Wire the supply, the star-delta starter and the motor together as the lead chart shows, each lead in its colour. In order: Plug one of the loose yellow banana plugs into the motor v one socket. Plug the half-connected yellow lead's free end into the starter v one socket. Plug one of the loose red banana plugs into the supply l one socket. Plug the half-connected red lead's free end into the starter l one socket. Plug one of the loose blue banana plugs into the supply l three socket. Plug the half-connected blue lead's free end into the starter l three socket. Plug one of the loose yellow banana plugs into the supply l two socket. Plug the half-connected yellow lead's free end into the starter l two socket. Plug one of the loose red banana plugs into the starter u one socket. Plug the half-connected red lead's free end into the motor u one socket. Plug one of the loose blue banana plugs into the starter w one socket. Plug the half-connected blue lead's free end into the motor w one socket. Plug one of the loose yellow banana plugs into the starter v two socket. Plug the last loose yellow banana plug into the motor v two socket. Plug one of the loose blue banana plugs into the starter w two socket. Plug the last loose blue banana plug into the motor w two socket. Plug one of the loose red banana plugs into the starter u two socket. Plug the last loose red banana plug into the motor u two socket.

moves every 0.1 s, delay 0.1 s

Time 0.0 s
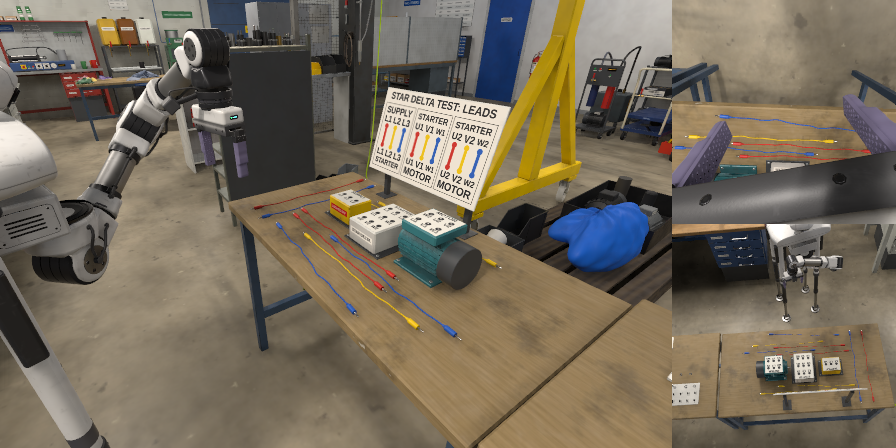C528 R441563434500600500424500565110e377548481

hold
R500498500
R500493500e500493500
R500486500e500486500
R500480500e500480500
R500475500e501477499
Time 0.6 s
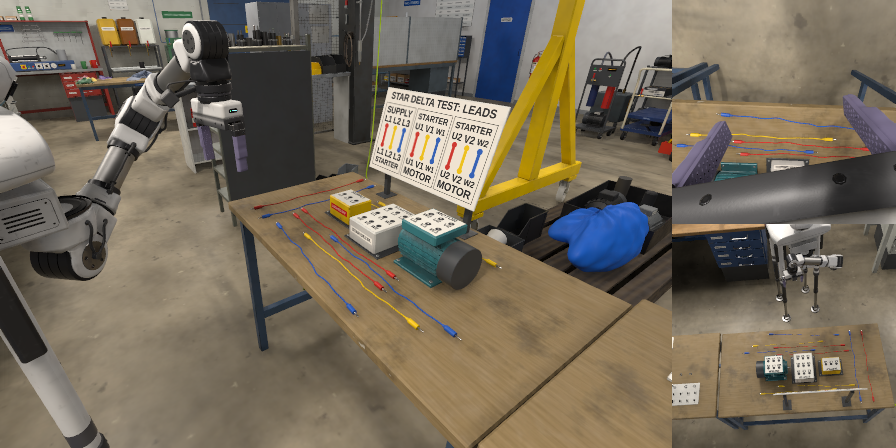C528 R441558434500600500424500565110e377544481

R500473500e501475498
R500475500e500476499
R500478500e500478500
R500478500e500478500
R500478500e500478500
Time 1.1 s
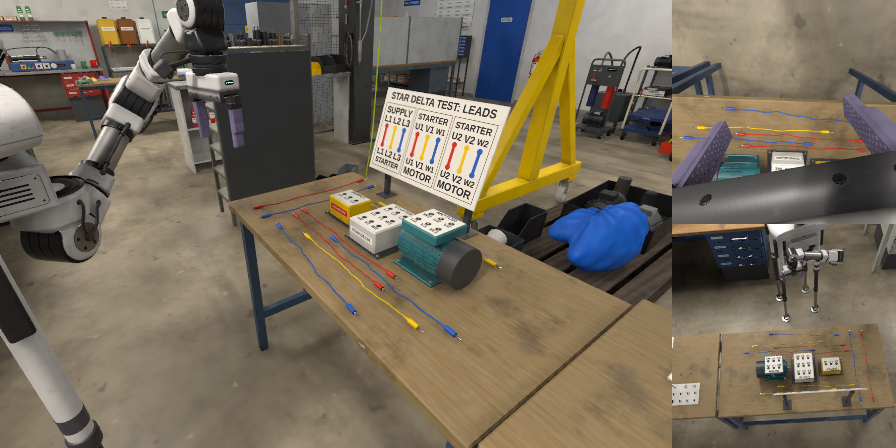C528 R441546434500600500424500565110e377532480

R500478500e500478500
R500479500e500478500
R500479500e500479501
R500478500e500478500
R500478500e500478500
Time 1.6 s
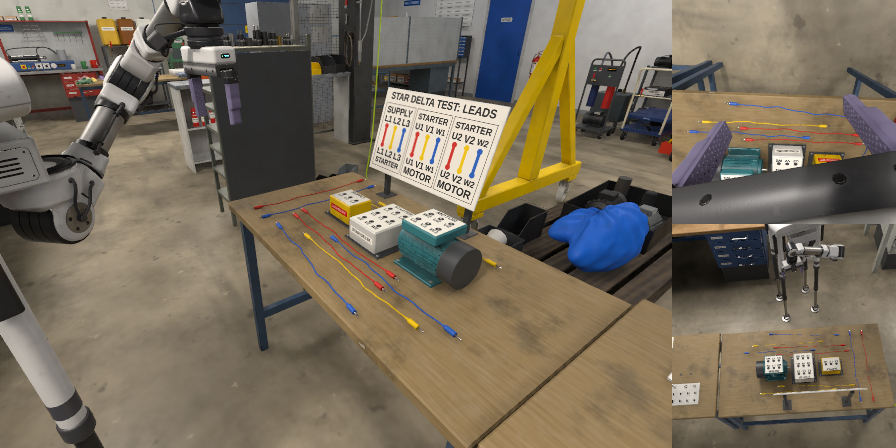C528 R441534434500600500424500565110e377521480

R500479500e500478500
R500481500e500479501
R500485500e499481502
R500491500e499488502
hold
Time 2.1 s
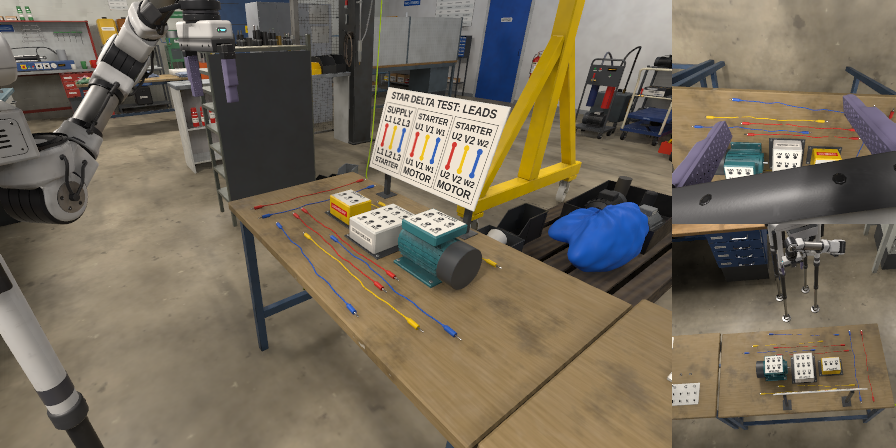C528 R441526434500600500424500565110e377511481

hold
hold
hold
hold
R500500499
R500501497498500500500
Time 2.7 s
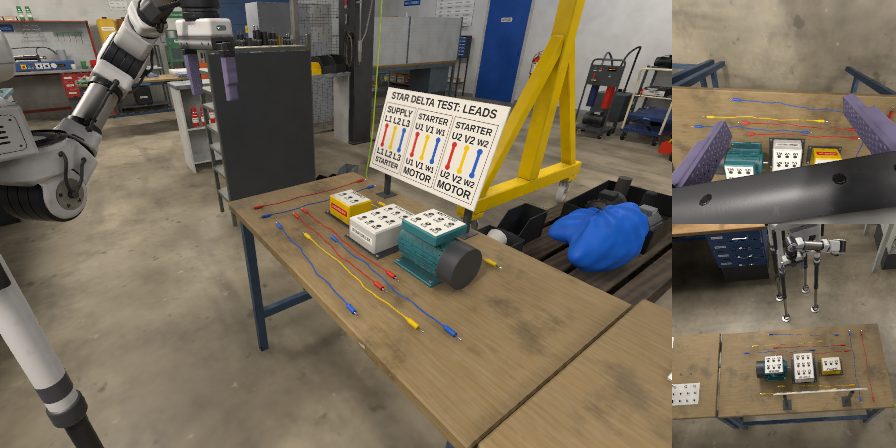C528 R441526434500600500424500565110e377511481

R500503493496499501500
R499504489493499501500e499501501
R499504485491498502500e498501501
R498504481489497502500e498502502
R497504476487497503500e499503503
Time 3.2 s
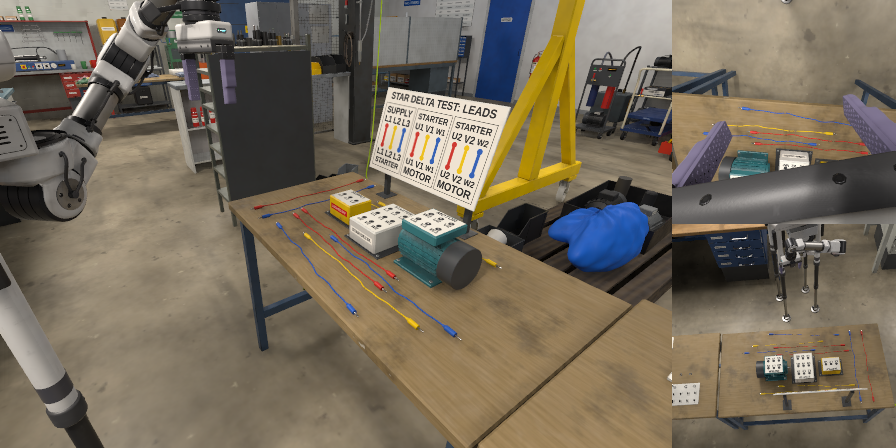C528 R440528428498599488422506563110e377512482

R496503473484496504500e498504503
R496501470482495505500e498505504
R495499467479493507500e497506504
R494495464478492509500e497506505
R494491462476490511500e497507505
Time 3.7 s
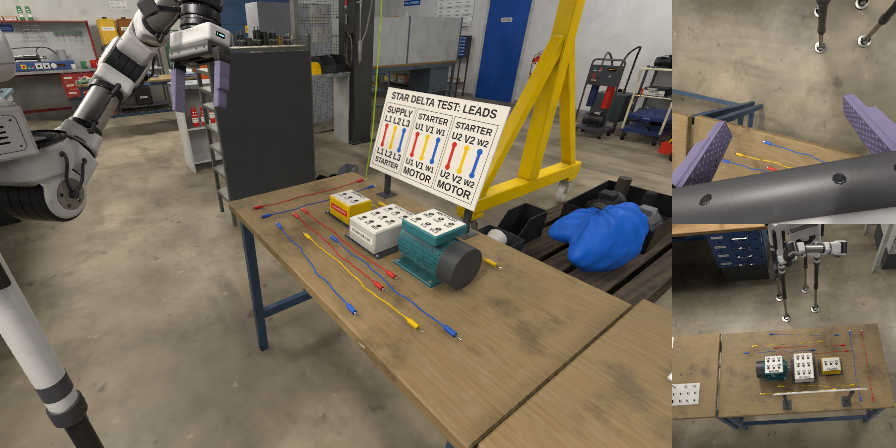C528 R438528412491590457415516551110e375514483

R494485461474489513500e497507506
R495480462472487515500e496508506
R497473464471486518500e495508507
R500467467470485522500e496509507
R505461472469483526500e495509507
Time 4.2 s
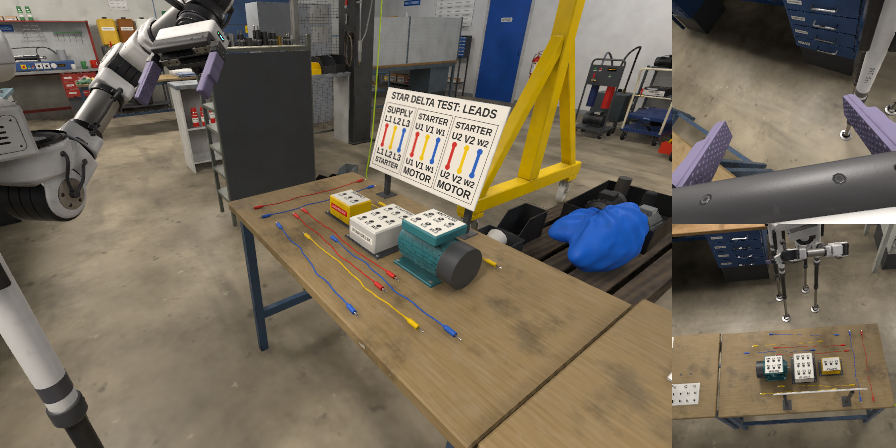C528 R436517394484556419403507524110e374517486

R510457478468482529500e494511507
R517454486467482532500e494511507
R524453494467482536500e495511507
R532455504467482540500e494511507
R540460513467483543500e494512508
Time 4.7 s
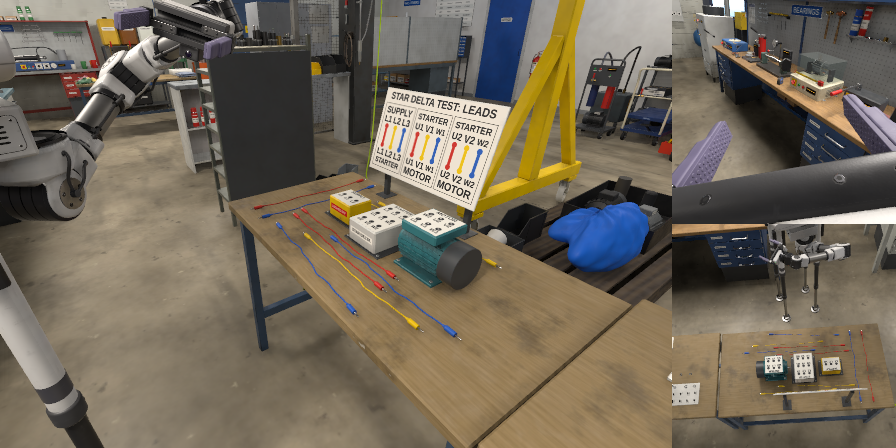C528 R445495388498498400410456503110e371522489

R547469523466484546500e494513508
R553479531466485548500e493512507
R557491538466485551500e491513507
R557501543467485552500e490513507
R549505543470484548500e488510506
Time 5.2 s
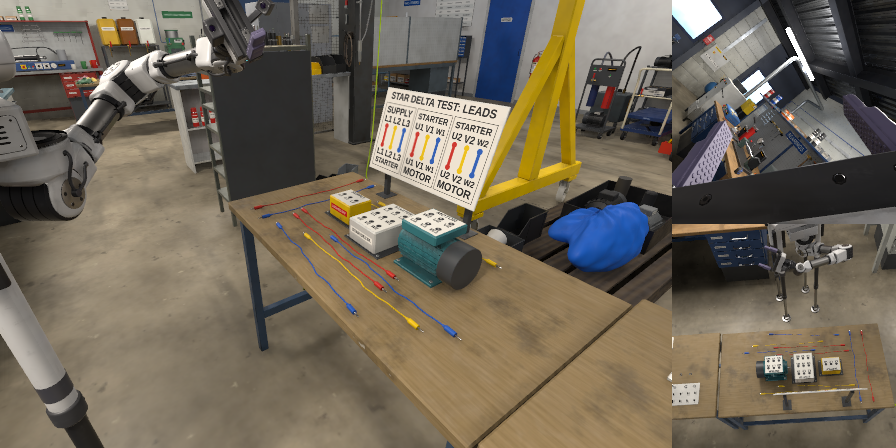C528 R471486403544461419470409527110e368527492

R535501539476483540500e485505503
R519492534483483531500e482501501
R506486531488482525500
R497483531490482522500e481500500
R490486531490482521500e480498499
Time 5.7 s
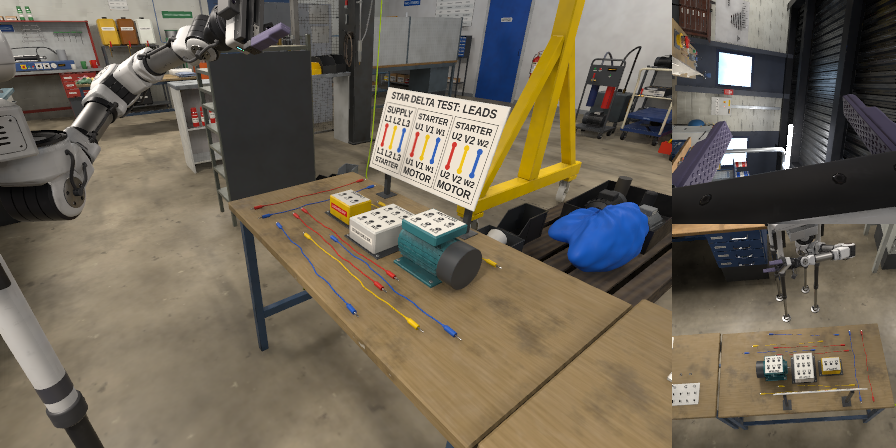C528 R481482420582475449507415552110e359529493

R484488530490483519500e479495497
R479492529489483519500e481498498
R475498528489483519500e481497497
R473505528487483519500e482498497
R476519532484482522500e483500498
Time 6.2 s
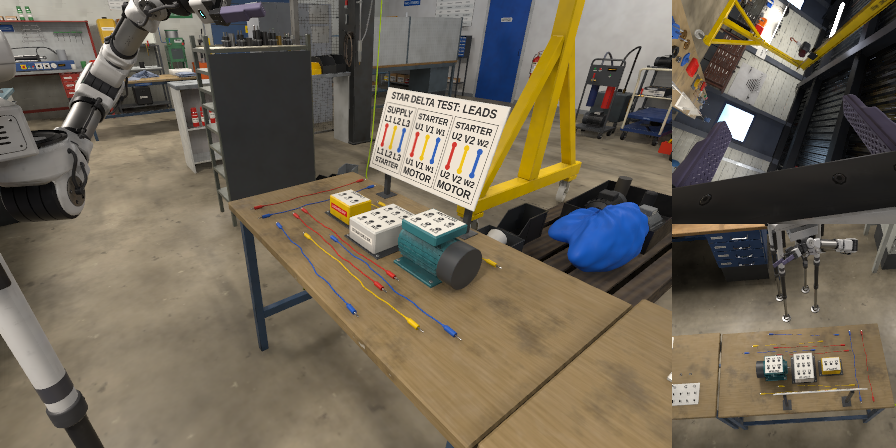C528 R470480435598499478515431571110e349527492

R481539540478481527500e484502498
R487563547470479532500e486506500
R490582551464476534500e487508501
R488590548463474535500e490509502
R482589541465474534500e491509502
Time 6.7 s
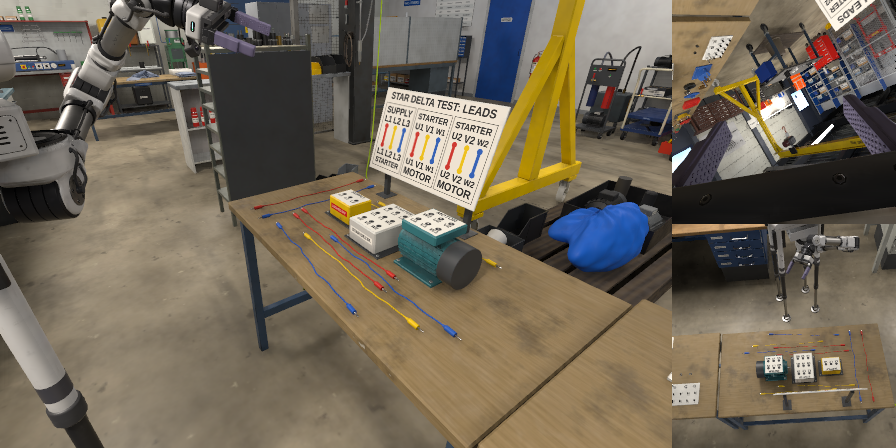C528 R462511457588547502506485599110e342531492

R476583534468474532500e492509502
R471578528471474530500e492509502
R467572523475474529500e493509502
R462567520480475528500e493508501
R459562518484477528500e493509501
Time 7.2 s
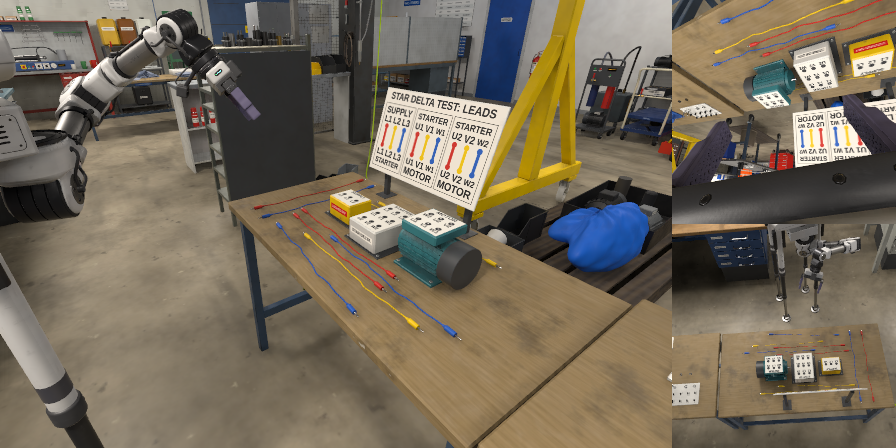C528 R447550472552586502458523588110e338537493

R457556516488479527500e493506500
R458549514492483525500e494504499
R462541512496487522500e494503499
R467533510498491519500e496504500
R472525508500493515500e497504500
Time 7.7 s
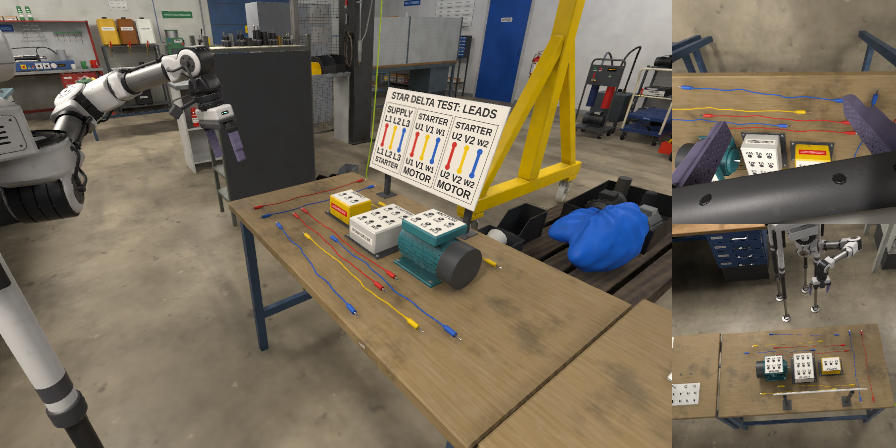C528 R428574478513599499429510569110e334540493

R478519506500495511500
R484513504500497508500
R490507503500498505500
hold
R499501501500500501500
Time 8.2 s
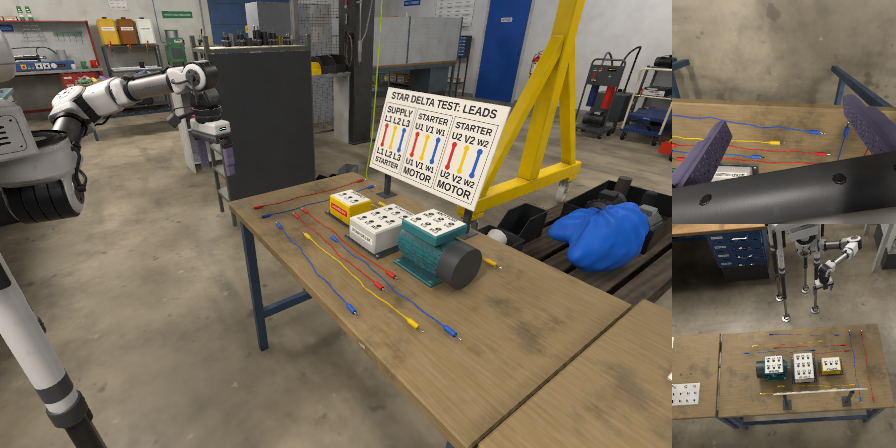C528 R420580481501600500424501565110e333541493

R500500500
hold
hold
B502499499
B508497495
B519492488
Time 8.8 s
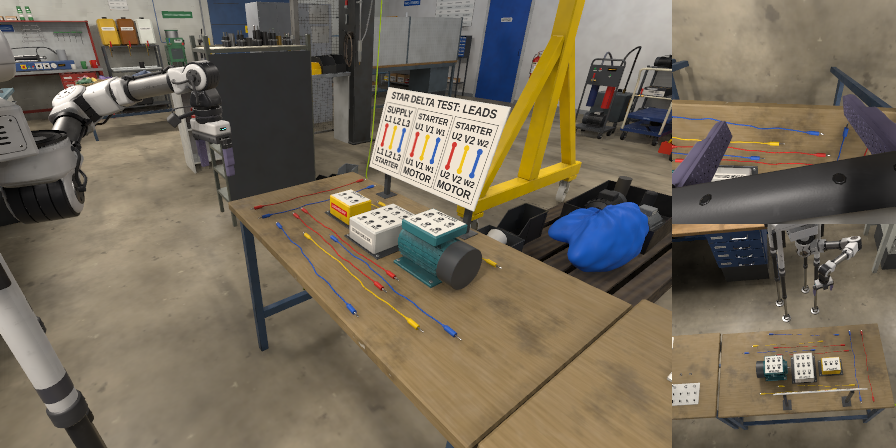C528 R421580480500600500425500566110e334541494

B532487481
B543482475
B552479470
B558476465
B562474462
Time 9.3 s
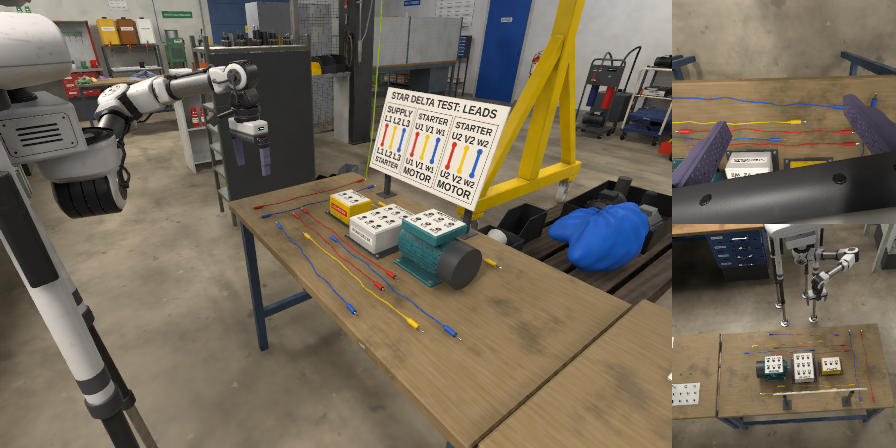C528 R453580481500600500431500572110e367541502

B564473461
B564473462
B561474463
B556476466
B549479470
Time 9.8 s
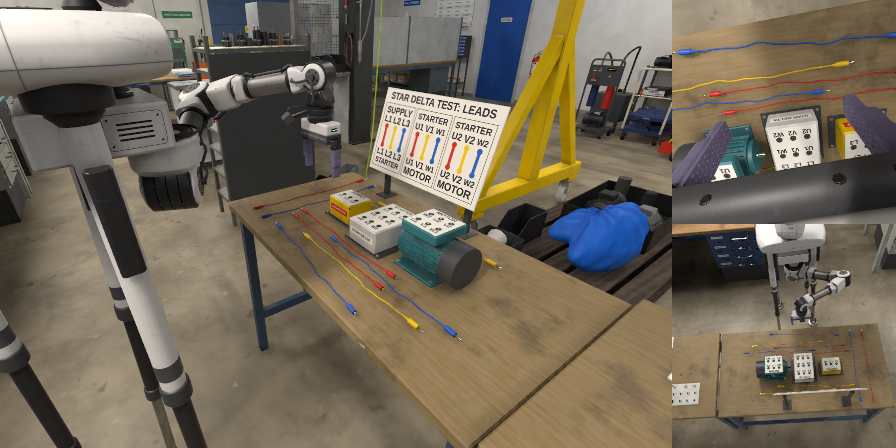C528 R498580477500600500441500581110e416541509

B540484476
B529488483
B517493490
hold
hold
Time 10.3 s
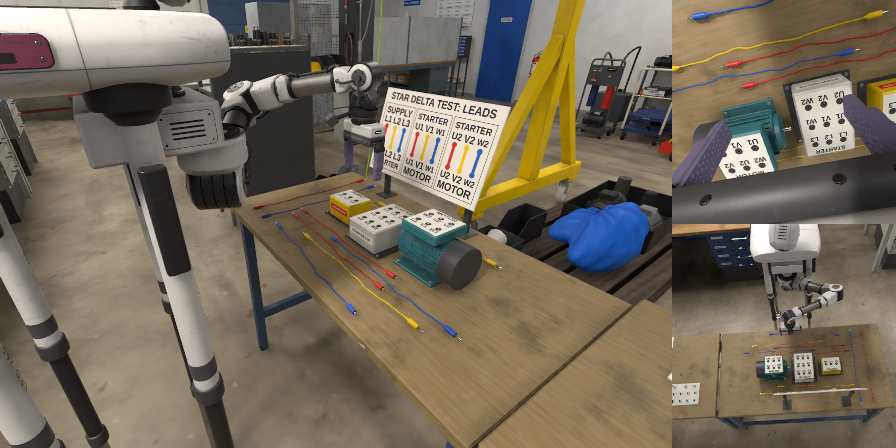C528 R517580473500600500446500584110e437540510

hold
hold
hold
hold
hold
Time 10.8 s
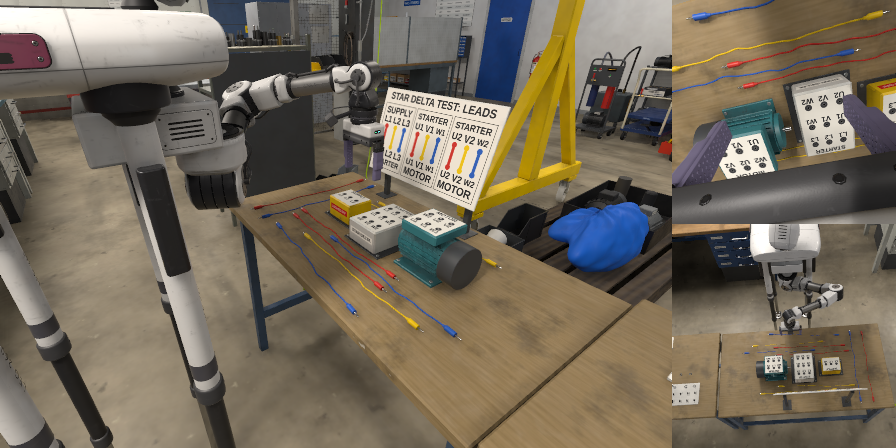C528 R516580473500600500445500584110e436541510

R505503500499498500460
R512506499498495500460
R522509498497490501460
R532510498495486501500
R545511498493480501500
R555512498492476501460e544502496
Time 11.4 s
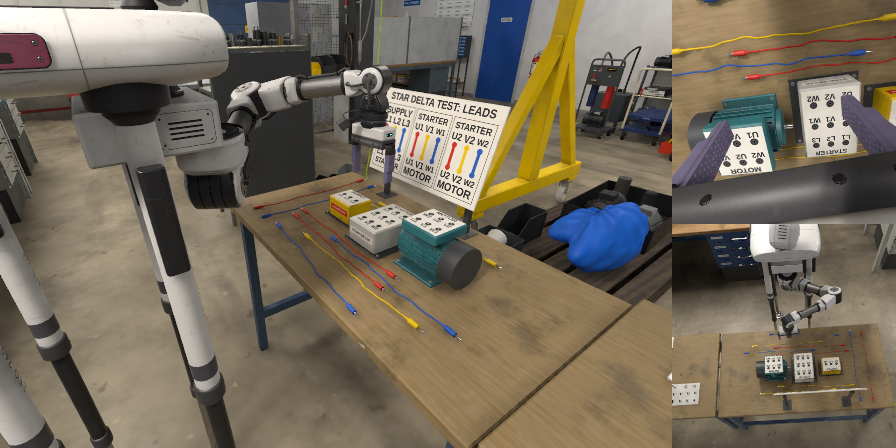C528 R527583472499600494433504574092e447542510

R563512497491473501465e550504493
R567511497491471501500e551505490
R568513497491470501500e551510488
R567516497491470501500e548512486
R566522495490470501500e546517485
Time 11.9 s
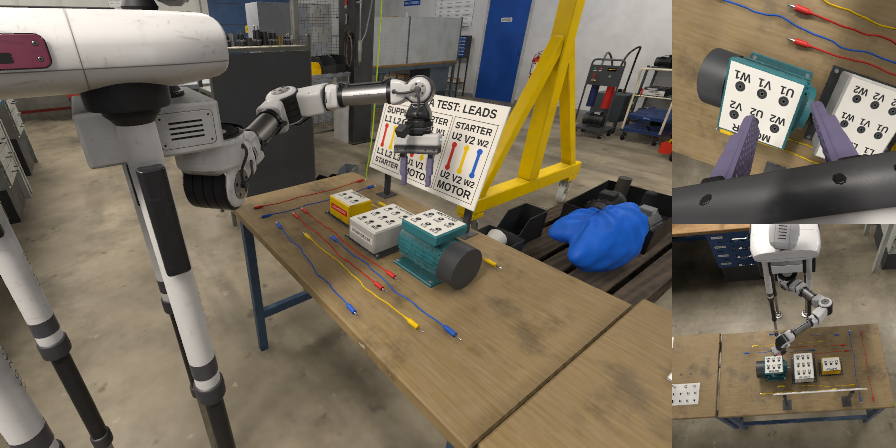C528 R559590471502598479406509533050e473545504

R565527495490471501500e544520483
R562532496491471501500e541523482
R558536499491472501500e537525481
R553539500491472500500
R550542501491473500500
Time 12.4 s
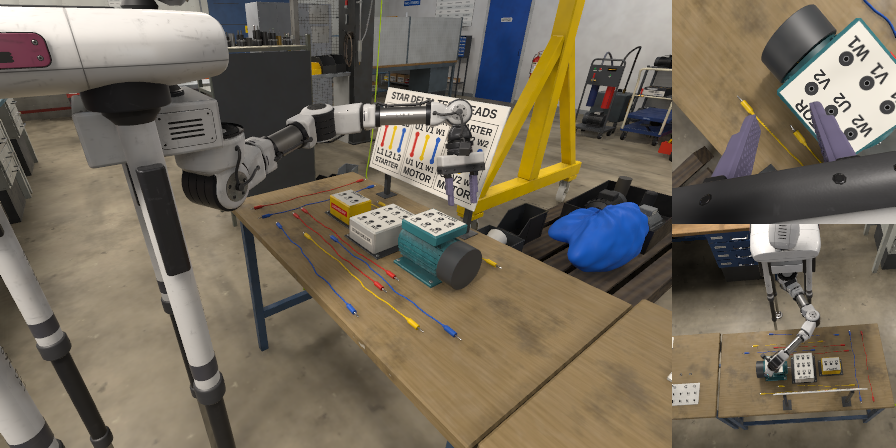C528 R589605469513593466402507482050e493557494

R545544500492475500500
R541545500493478501500
R533544499495482500500
R525542499496486500500e517521482
R515535500498491499500
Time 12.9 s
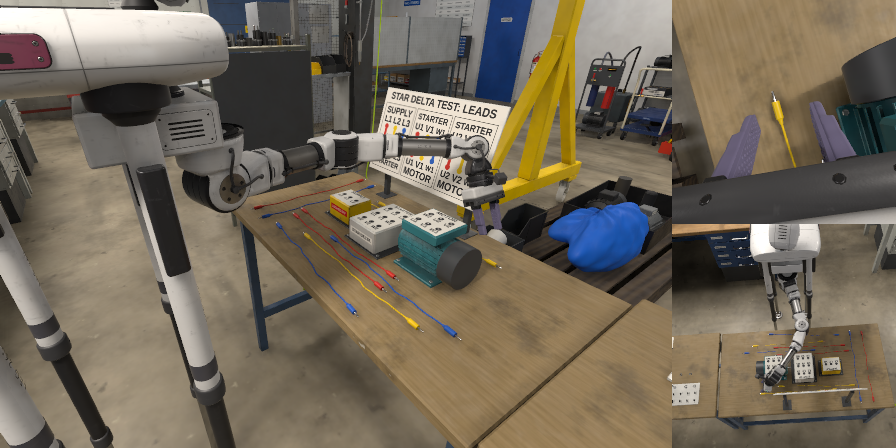C528 R609627469525589462415501447050e505571484

R509527502499495499500
R504520502
R502513501
hold
hold
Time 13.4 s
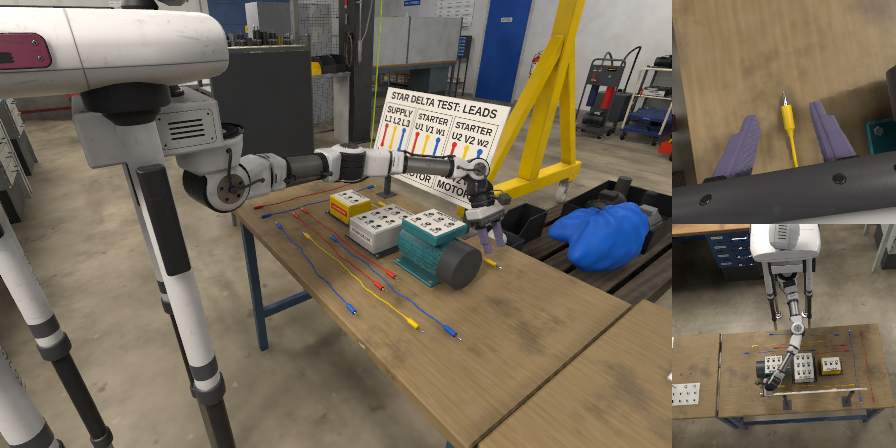C528 R613638469527588462419500442050e507576481

hold
hold
R500502501500500500474
R500505501500499500500
R500510500500498500500
R500514500500497500500
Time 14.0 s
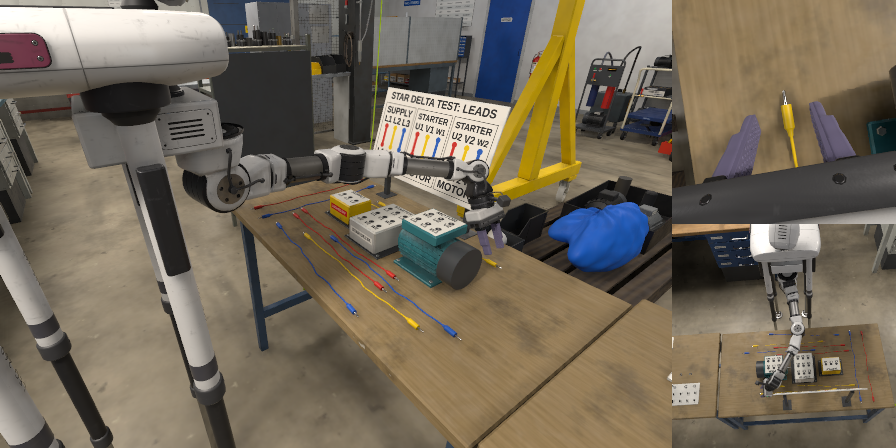C528 R613639469528588462419500441036e507577481

R500517500
R500517500500498500500
R500514500
R499512500500499500500
R500508500
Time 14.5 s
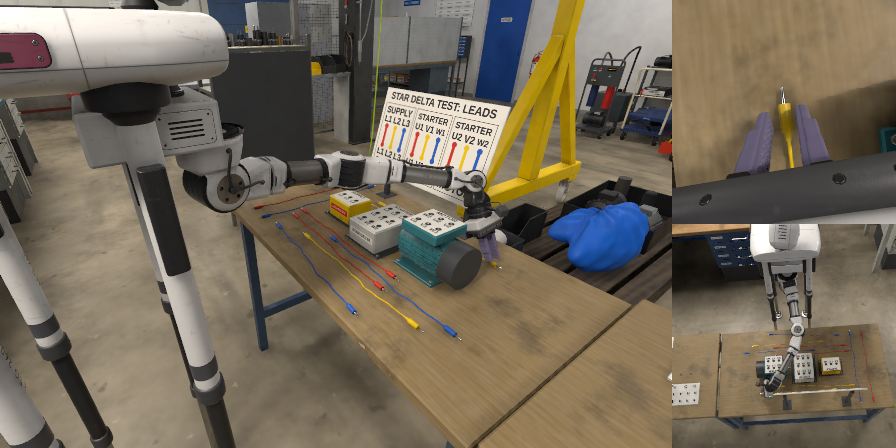C528 R613647469529588463421500438024e507581480

R500505500
R501502501
hold
R500500500
R500500500500500500476
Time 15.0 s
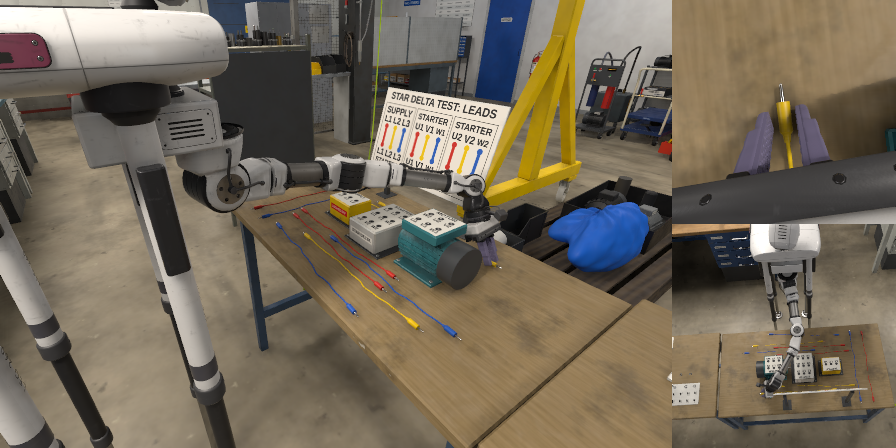C528 R613649469529588463422500438024e507582480

hold
hold
hold
hold
hold
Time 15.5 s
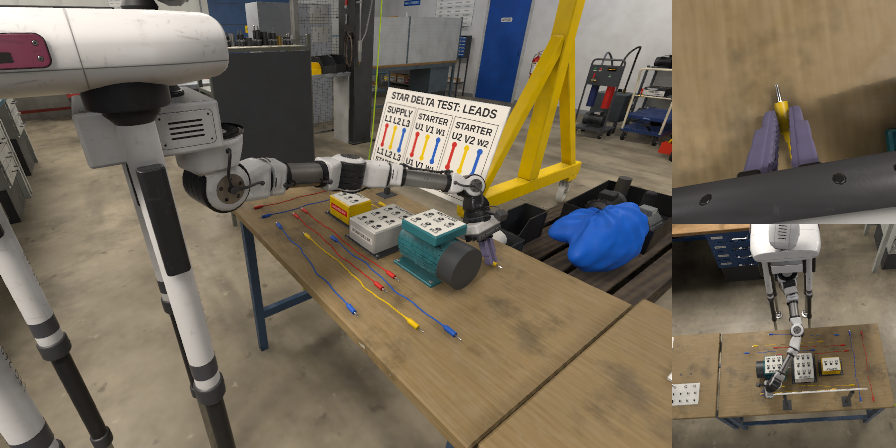C528 R613649469529588463422500438012e507582480

hold
hold
R499498500
R499496500
R500490500
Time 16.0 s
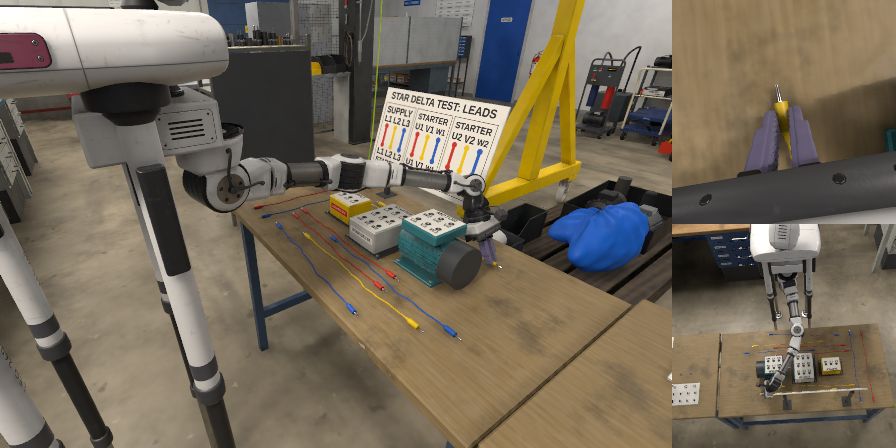C528 R612648470529588463422500438012e507581480

R501484500
R500477500e500485505
R499471498e498481507
R501464498501501500500
R502461497502502500500
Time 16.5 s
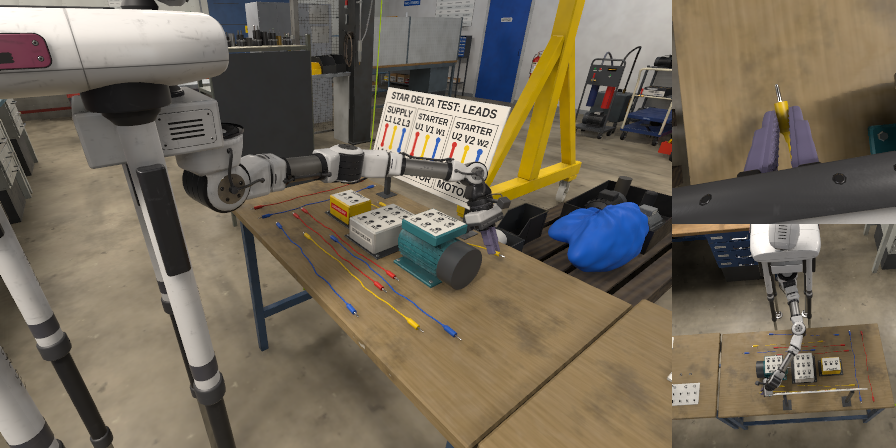C528 R613636469529588464421501438012e506574483

R503459494506505499500
R502460490510508498500
R502462485515511497500e501468498
R501464482518514496500e503465496
R502464479521518495500e502463493
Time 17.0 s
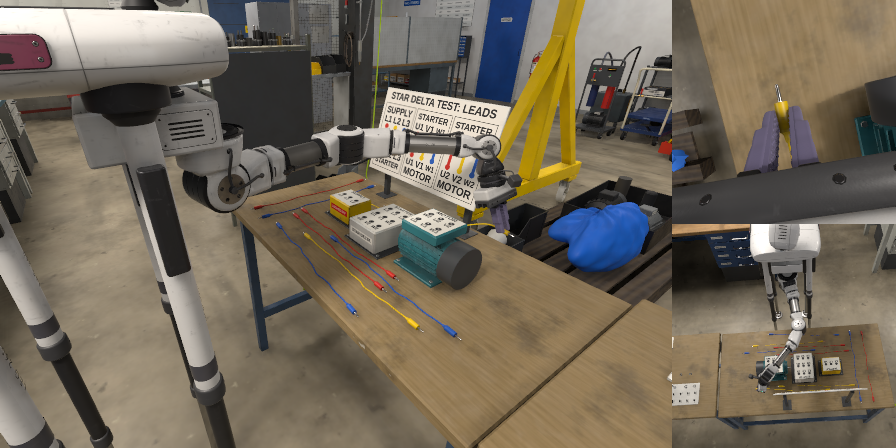C528 R614616463529593477413515452012e507560482

R501463478523519495500
R502463476524519495500
R503462475525519495500
R505462475525520495500
R505461476524520495500e504466479
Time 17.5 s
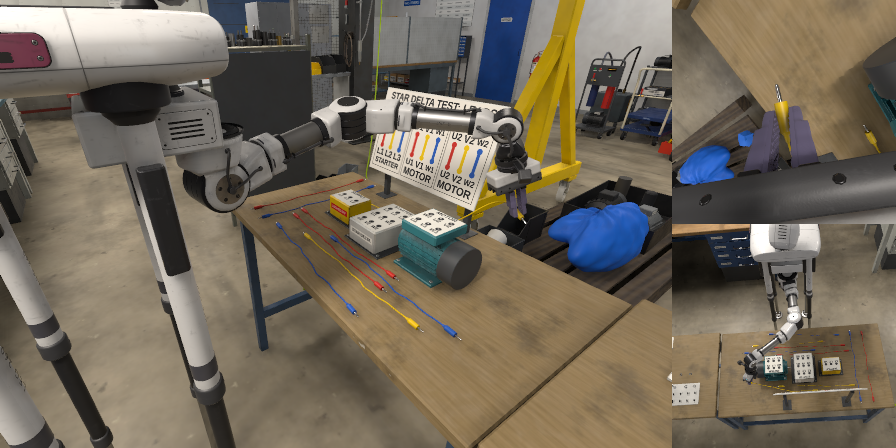C528 R615597452535593507407535495012e509543476

R505462477524519495500e503473481
R505462476524519495500e504486486
R506462474524520495500e507499489
R506462474525519494500e507499489
R506462473525519494500e507498487
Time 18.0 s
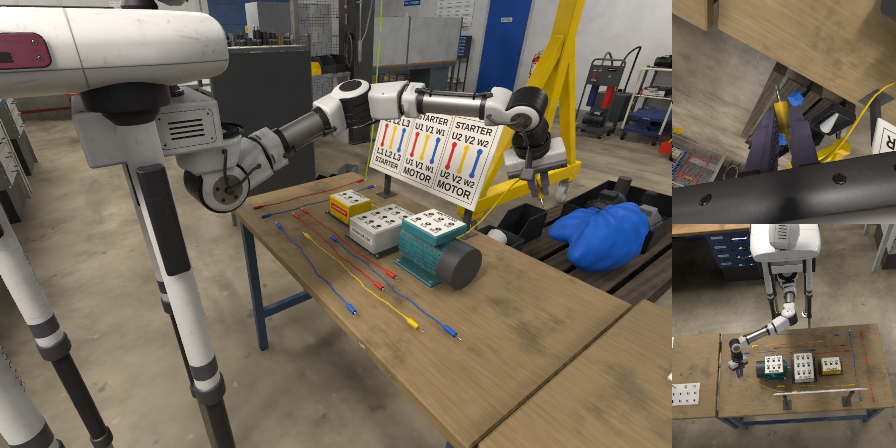C528 R618578439550582530416536542012e511536468

R507462473524519494500e507497487
R508464473523519495500e508502488
R509468473522518495500e508503488
R510476473521516495500e507500487
R512481473520515495500e507500486
